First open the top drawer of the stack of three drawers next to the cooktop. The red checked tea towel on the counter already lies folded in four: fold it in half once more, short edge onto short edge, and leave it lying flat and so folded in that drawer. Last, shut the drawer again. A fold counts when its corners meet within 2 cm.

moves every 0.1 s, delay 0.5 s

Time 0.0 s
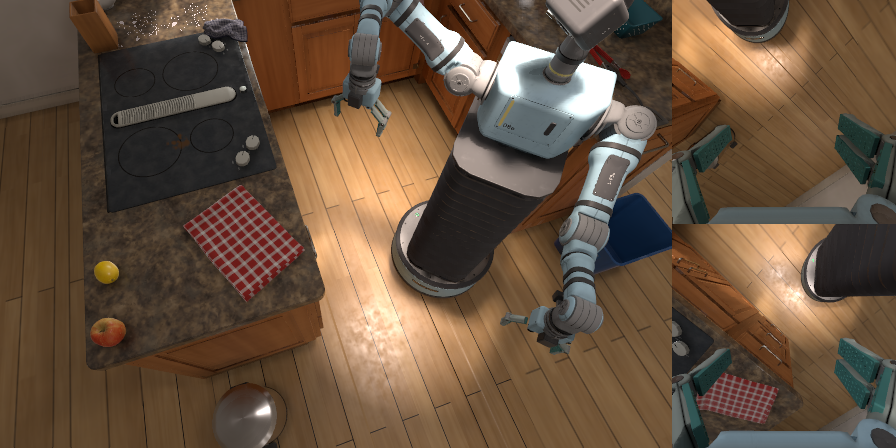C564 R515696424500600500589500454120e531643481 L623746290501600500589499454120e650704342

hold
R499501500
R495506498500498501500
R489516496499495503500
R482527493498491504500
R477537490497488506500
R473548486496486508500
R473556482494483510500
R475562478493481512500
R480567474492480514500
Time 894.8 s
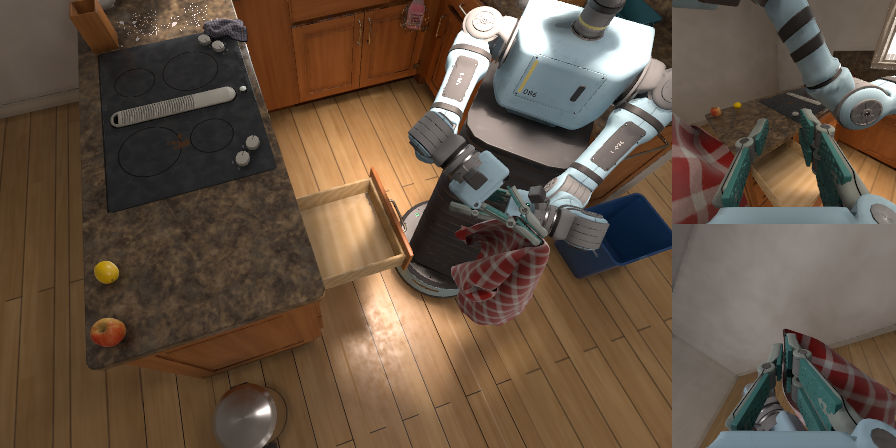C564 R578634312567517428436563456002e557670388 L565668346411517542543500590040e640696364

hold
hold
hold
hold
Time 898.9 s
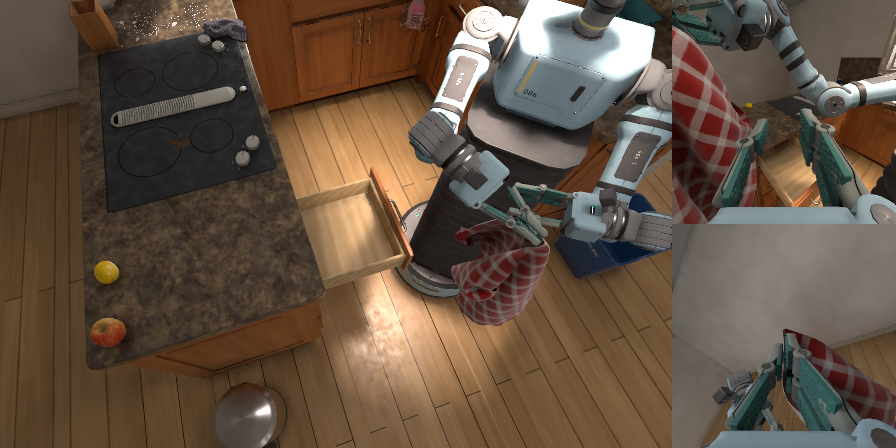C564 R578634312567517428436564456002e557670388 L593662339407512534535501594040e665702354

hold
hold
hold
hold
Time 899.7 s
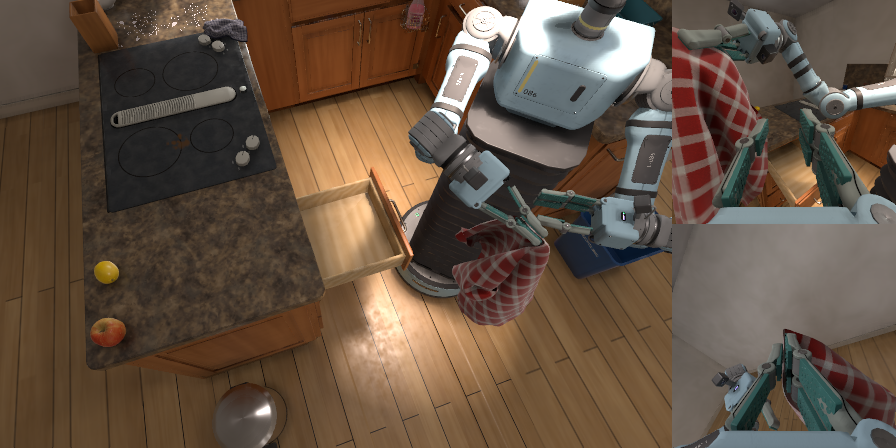C564 R578634312567517428436563456002e557670388 L601658334405509530530500595040e677700350

hold
hold
hold
hold
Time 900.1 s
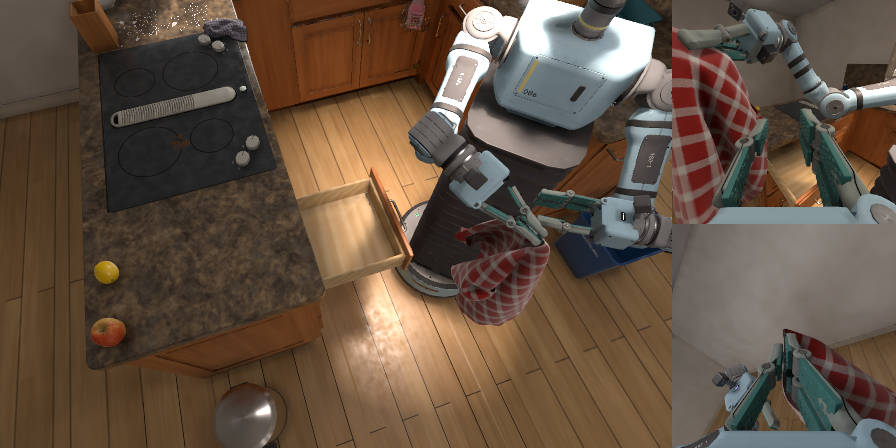C564 R578634312567517428436563456002e557670388 L602658334405509530530500595040e677700350

hold
hold
hold
hold
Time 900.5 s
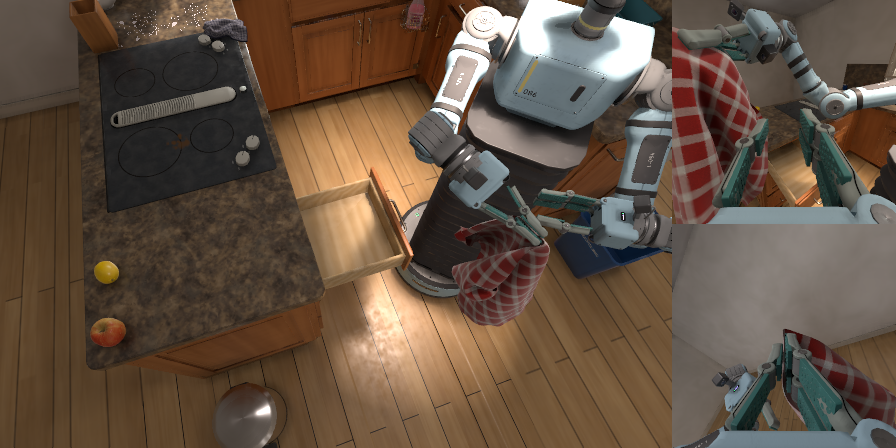C564 R578634312567517428436563456002e557670388 L601658334405509530530500595040e677700350

L506499493500499501530
L513499485500498502500
L516499482501497502500
L515499482501497503500
L514500482501497503500
L514500482500497502500
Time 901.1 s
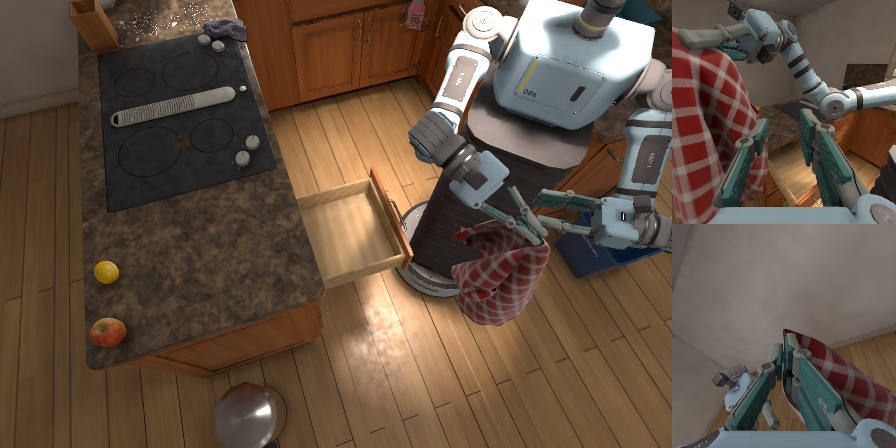C564 R578634312567517428436563456002e557670388 L601658334405509530530500595040e677700350

L513499482500496502500
L511498481501496503500
L509499479501496503500
L506499477500496502500
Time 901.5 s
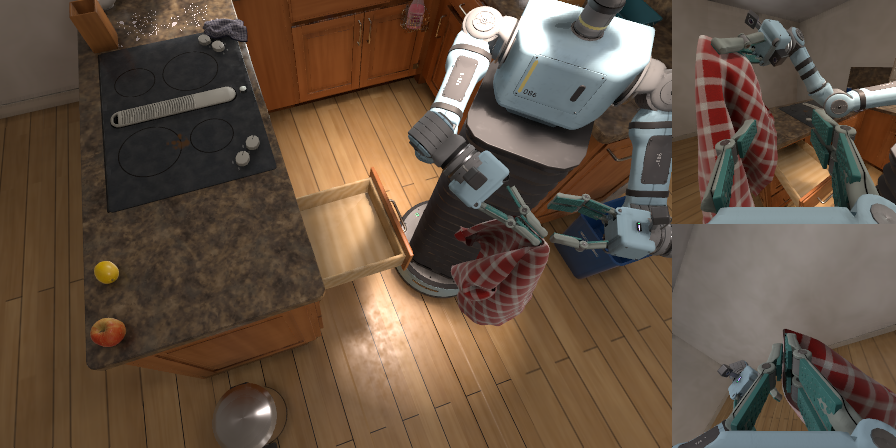C564 R578634312567517428436563456002e557670388 L607658327404506527527500596070e684698348

L499499479500497501500
L492498480500497501500
L487497482500497500500
L486496485
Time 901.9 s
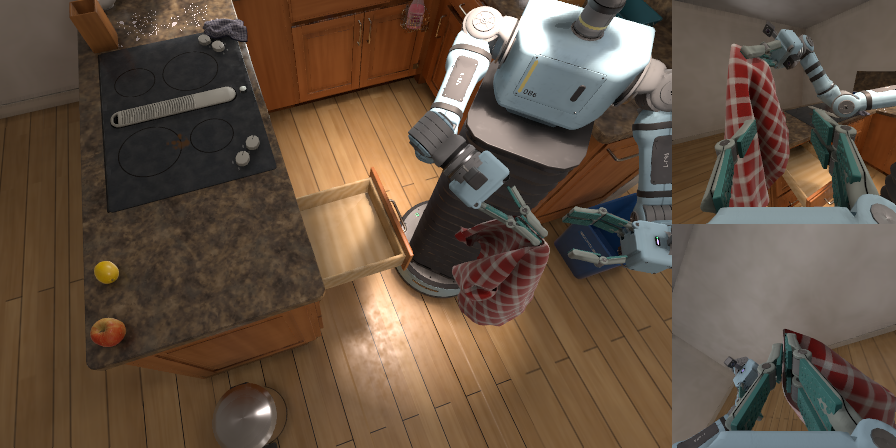C564 R578634312567517428436563456002e557670388 L613657319403502523523500597070e691696347

L491497491500498500500
L496499497
hold
hold
